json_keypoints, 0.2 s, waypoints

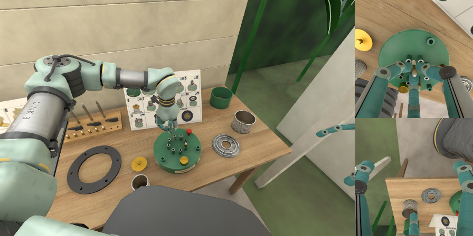R 378 -401 298, 0 0 -100, 1 100 0, 142, tips 0 -82 147, 71 41 147, -71 41 147. L 503 134 146, 0 0 -100, 100 -7 0, 7, tips 0 12 146, 10 -5 146, -10 -6 146. Base. Camera 105 14 640, 68 14 -72, 20 -98 0
{"right": {"points": [378.5, -400.9, 417.8, 377.6, -482.2, 298.0, 379.0, -320.1, 297.6], "thumb": [0.0, -81.8, 146.7], "index": [70.7, 40.8, 146.7], "middle": [-70.8, 40.7, 146.7]}, "left": {"points": [503.5, 134.1, 266.3, 517.0, 133.2, 146.3, 489.8, 135.2, 146.3], "thumb": [0.0, 12.2, 145.7], "index": [9.7, -5.3, 146.1], "middle": [-10.2, -5.8, 146.1]}, "base": [0.0, 0.0, 0.000]}

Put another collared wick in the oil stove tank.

{"right": {"points": [378.5, -401.2, 417.5, 377.5, -482.5, 297.7, 378.9, -320.4, 297.3], "index": [70.7, 40.7, 146.8]}, "left": {"points": [497.6, 72.2, 266.0, 507.4, 72.9, 146.0, 487.4, 71.9, 146.1], "thumb": [0.0, 2.6, 140.9], "index": [-3.2, 1.6, 138.2], "middle": [2.2, 0.9, 138.8]}}
